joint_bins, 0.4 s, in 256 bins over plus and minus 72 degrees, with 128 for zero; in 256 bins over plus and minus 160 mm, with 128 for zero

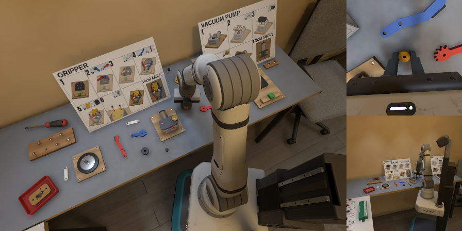R joints 65 19 125 0 36 18, 231 -374 817, 0 0 -100, -99 -12 0, 25. Torso joints 380. Base. Camera 196 114 1651, 10 -46 -88, -99 -14 -3

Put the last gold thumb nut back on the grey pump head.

128 127 128 128 130 128 34 128 128 128 128
